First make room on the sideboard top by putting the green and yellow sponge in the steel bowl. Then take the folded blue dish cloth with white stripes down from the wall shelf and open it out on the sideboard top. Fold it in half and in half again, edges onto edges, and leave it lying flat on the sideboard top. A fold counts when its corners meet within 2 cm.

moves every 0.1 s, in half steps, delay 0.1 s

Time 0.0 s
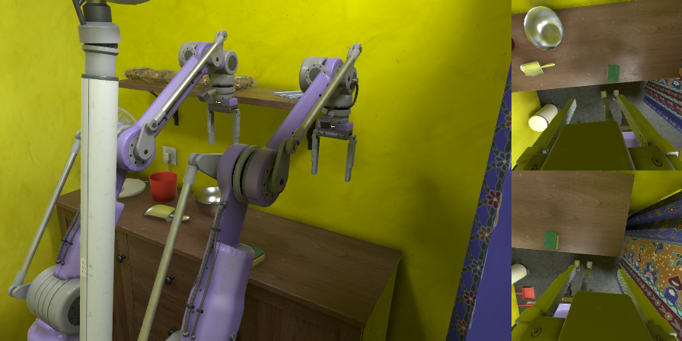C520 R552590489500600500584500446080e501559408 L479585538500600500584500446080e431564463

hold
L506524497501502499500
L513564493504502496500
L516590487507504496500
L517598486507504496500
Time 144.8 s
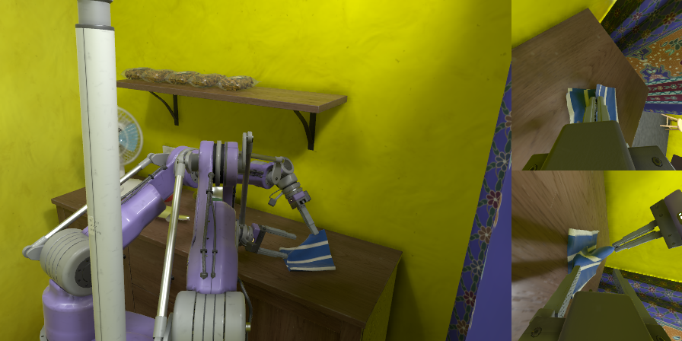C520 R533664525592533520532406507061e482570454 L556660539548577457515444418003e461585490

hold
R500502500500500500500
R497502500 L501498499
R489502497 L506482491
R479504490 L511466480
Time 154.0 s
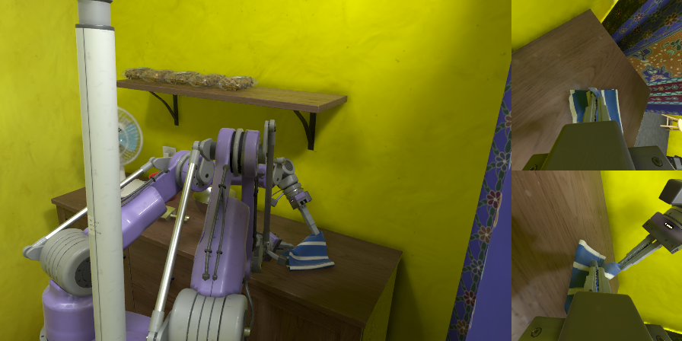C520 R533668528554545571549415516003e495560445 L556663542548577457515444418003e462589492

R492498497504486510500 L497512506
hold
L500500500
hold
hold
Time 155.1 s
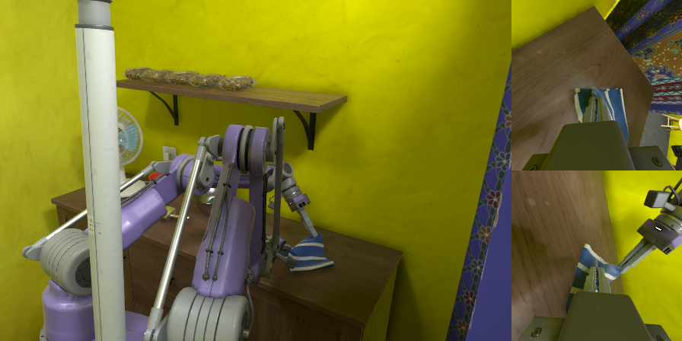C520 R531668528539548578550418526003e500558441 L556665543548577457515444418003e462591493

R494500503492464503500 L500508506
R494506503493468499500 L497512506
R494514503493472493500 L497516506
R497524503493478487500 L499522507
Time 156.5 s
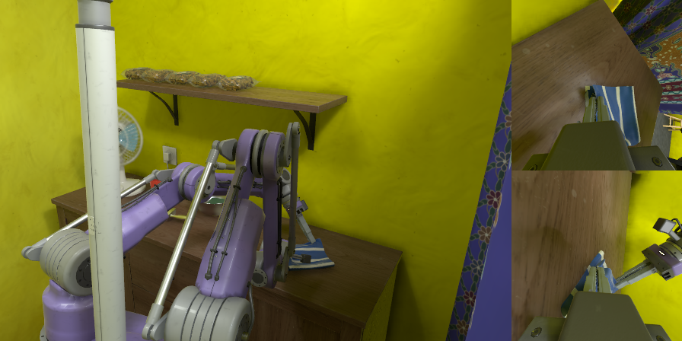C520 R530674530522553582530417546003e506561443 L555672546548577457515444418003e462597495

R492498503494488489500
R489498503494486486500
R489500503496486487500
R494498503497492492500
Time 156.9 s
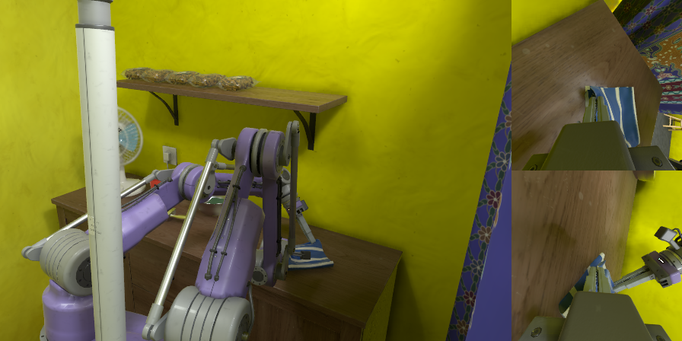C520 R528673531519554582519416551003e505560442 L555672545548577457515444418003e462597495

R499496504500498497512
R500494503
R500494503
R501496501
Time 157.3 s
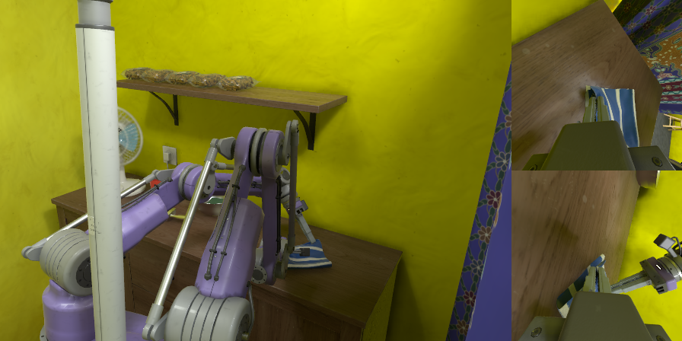C520 R528673532519554582515416552015e505559441 L555672546548577457515444418003e462597495

R499498501
R492500500
R482502499
R477502500
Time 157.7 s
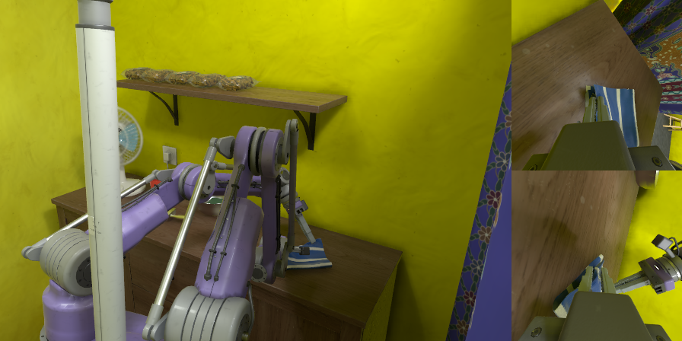C520 R527672532519554582515416552015e504559442 L555672546548577457515445418003e462597495

R477500500
R479496502496506501500
R482492501493516501504
R482488501492524503500
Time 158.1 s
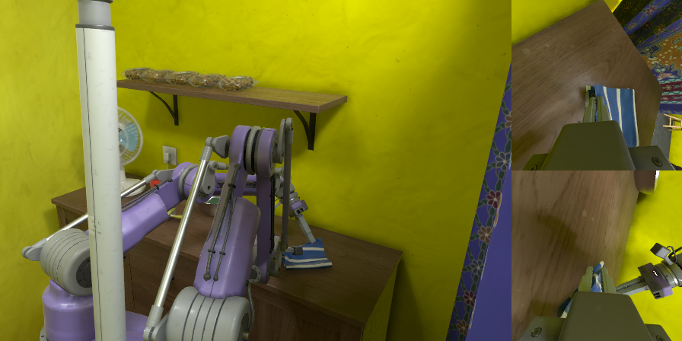C520 R522672532521556580518417553015e499557441 L555672546548577457515444418003e462597495

R484484501489528503507 L500500500
R487482501489530503500
R489482500489530503500
R486482500489530503500
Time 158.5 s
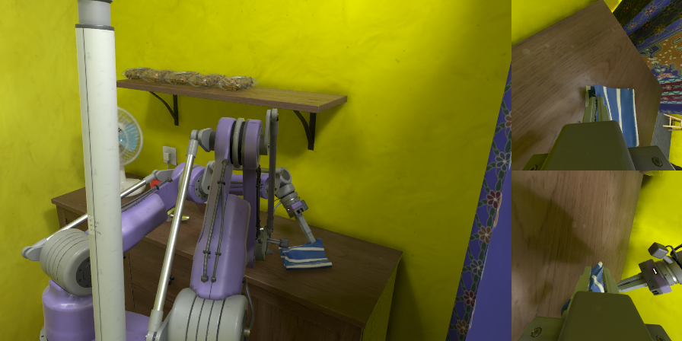C520 R518668532536563569531422555022e492552437 L555672545548577457515444418003e462597495

R486484500492528503500
R492490500496518501500
R499496501497506500503
hold
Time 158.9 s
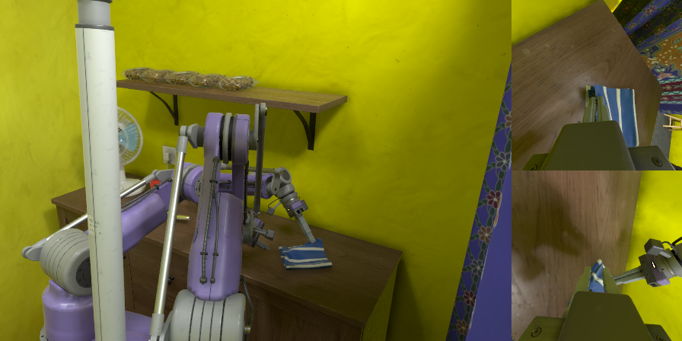C520 R516666532545567559541426553022e489551436 L555672545548577457515444418003e462597495

hold
hold
hold
hold
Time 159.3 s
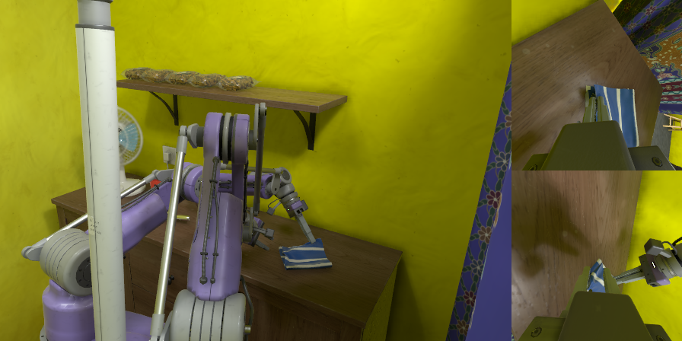C520 R516665532545567559541426553025e489551436 L555672546548577457515444418003e462597495

R514502491483488509496
R527500484468476516500
R532498481462470519500
R531498480462468519496
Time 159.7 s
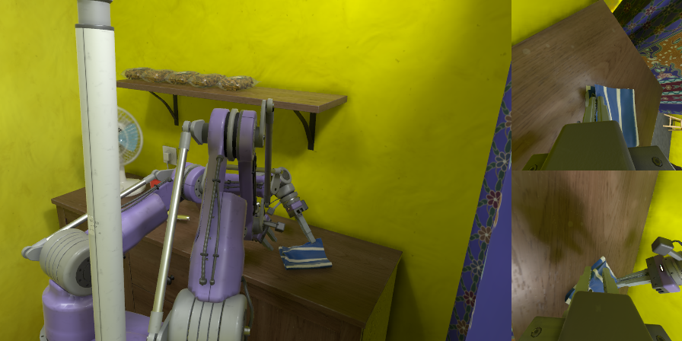C520 R521666530531581549538442572021e494547430 L555672545548577457515445418003e462597495

R530498481462468519500 L500502500
R530498481462468519496
R530506481462468519500
R528514486462470516497
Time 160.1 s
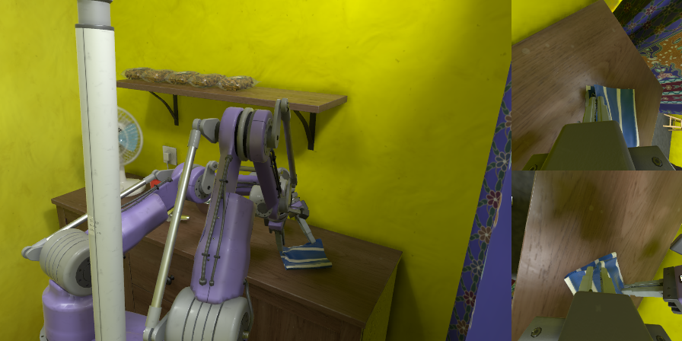C520 R527666525508596528524471593013e500548430 L555672545548577457515445418003e462597495

R523528491465472510500 L500502500
R518536496470476504500 L499502501
R510534499482486501500 L499502501
R503528500
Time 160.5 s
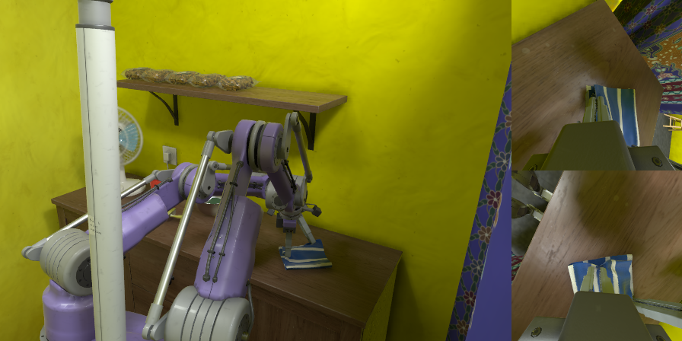C520 R531672524500600507508493599010e505556439 L555673546548577457515444418003e462598495

R499526499 L500502500
R500524500
R500514500500500500497
R500504500500500500509 L501498499500500500513
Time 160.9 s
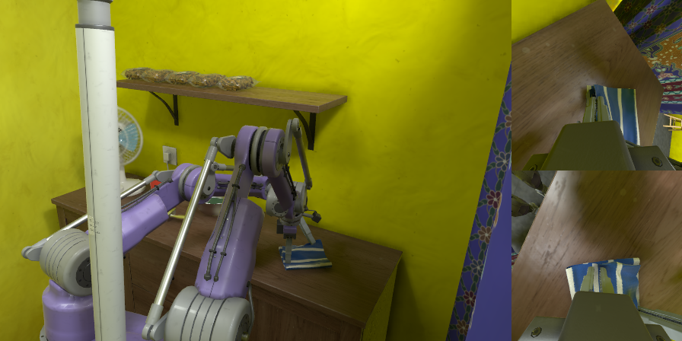C520 R531677524500600507508493599010e505559441 L555673546548577457515444418003e462598495

L501498496
L501498496
L500498497
L500498500
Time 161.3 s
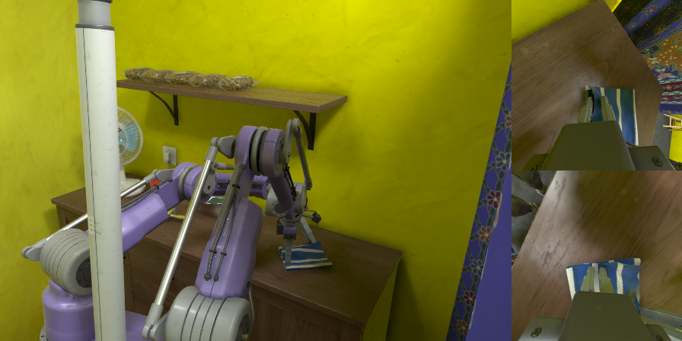C520 R531677524500600507508493599009e505559441 L555672545548577457515445418016e462597494

L497498508
L493496516
L490494521
L490494521500500500506
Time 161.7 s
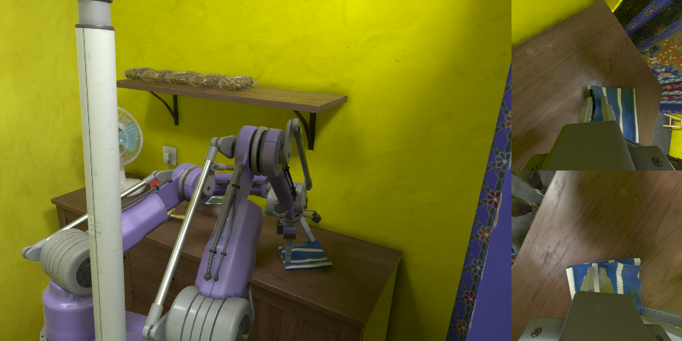C520 R531677524500600507508493599009e505559441 L554671548548577457515445418016e461599495

L485488521
L479476521500500500514
L473466521
R500500500 L473464518
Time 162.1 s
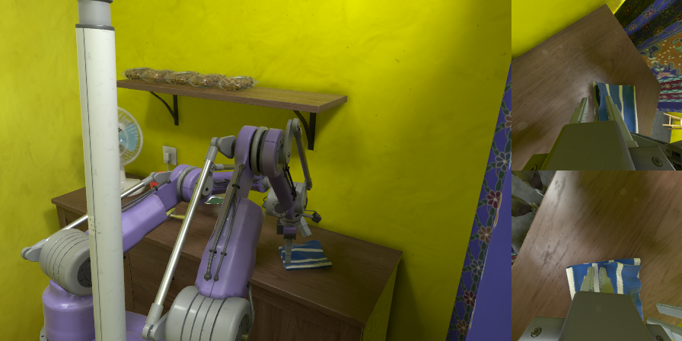C520 R531677524500600507508493599009e505559441 L549667552548577457515445418032e459599497

R500484500 L483476511
R500464500501500501505 L494492503
R503454497506500500500
R508448491513500499514 L500500500
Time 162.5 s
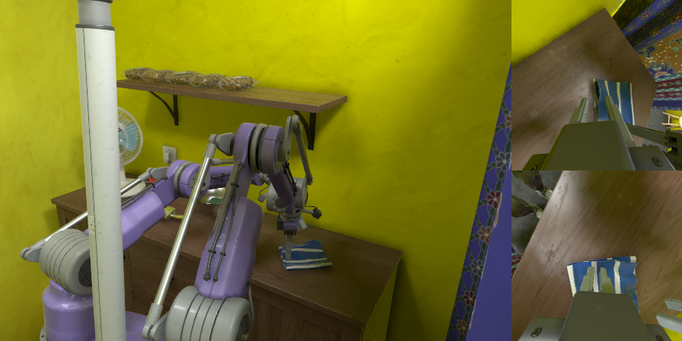C520 R532670524500600509508491599014e504555437 L547664554548577457515445418032e458597497

R513442484521500498500
R514442480525500497500
R508464486518500499500
R504488496
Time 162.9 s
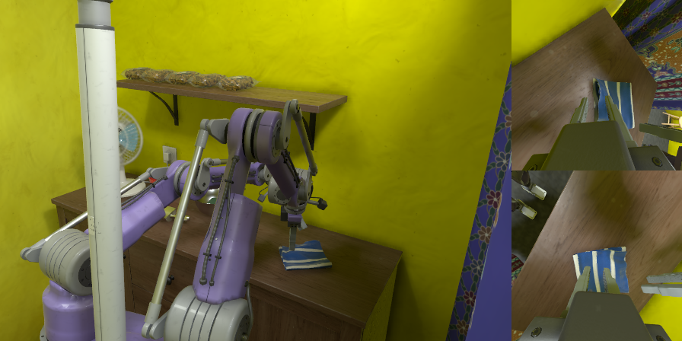C520 R534659520502597524508476597024e502546426 L547663554548577457515445418032e458597497

hold
hold
R535504515493496510496 L491500492508498503497
R572506532486494523500 L480500483520498506495
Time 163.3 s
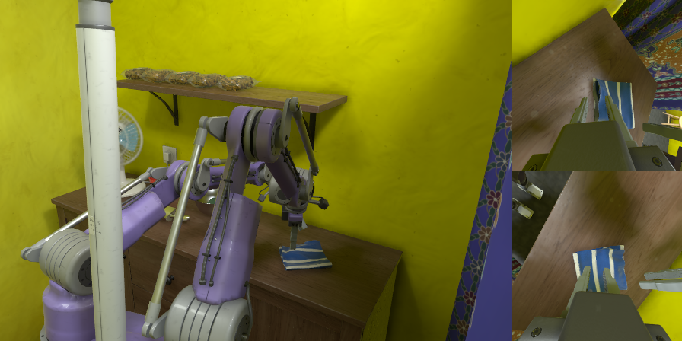C520 R537659522499597522507478597024e505548428 L546663553548578459516447417031e457593496

R588508539483492528500 L477502477525498508500
R584510541483492528496 L480504477524498510497
R565512542487492524500 L482504479525498508500
R544516544489494520496 L484506476530496510500
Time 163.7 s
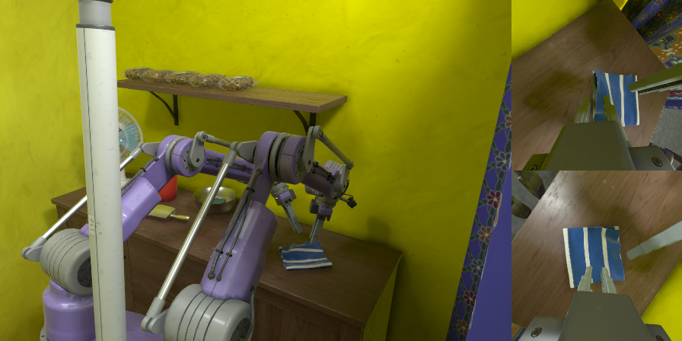C520 R554662531477597510505491599016e519566441 L542664549543587476520464409024e455574488

R524518544490496516500 L490510473531496511500
R513522544493496513500 L496514473531496511500
R506524545494496511500 L498516476534496511500
R502526544496498510500 L497516477533498510500
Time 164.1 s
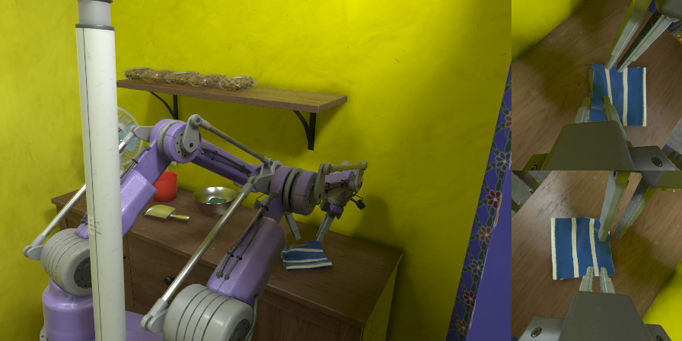C520 R558666541467594502502498600012e526590452 L540667543536593500525490404024e455563478

R499530530497498506500 L499520484520498506500
R497532514500500503503 L500526492507498504500
R499528510 L500528500
R500524508 L500526503500500500500
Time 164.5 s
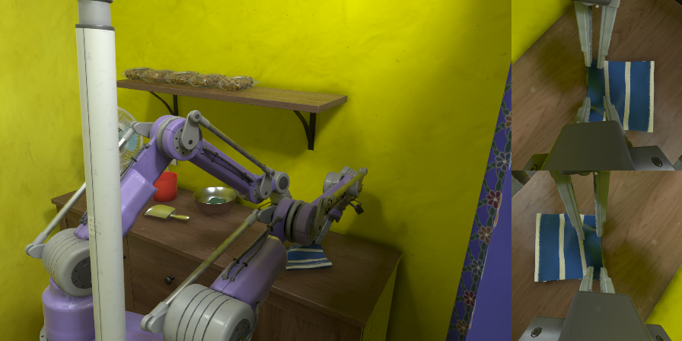C520 R558672545464593501501499600013e527607455 L540672541533594509527500404024e456562476

R499522507500500500497 L499524504
R499520504 L499520504
R500512503 L499510504
R501502501 L499500501
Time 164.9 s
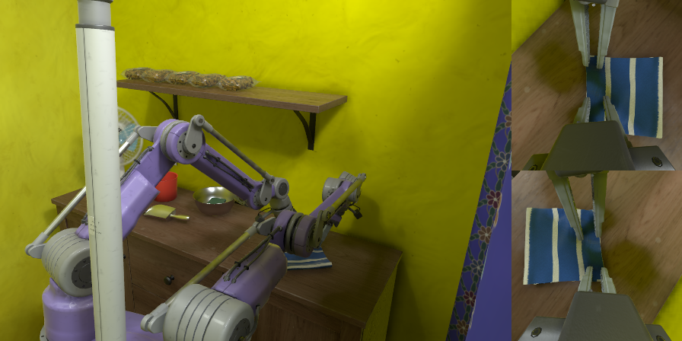C520 R557676546464593501501499600010e527615456 L540676541533594509527500404024e457564477

R500488500 L500488500
R501476499500500500503 L500478500500500500503
R504470496500502500500 L501470501497500500500
R510472493500506500520 L500470506493502499515
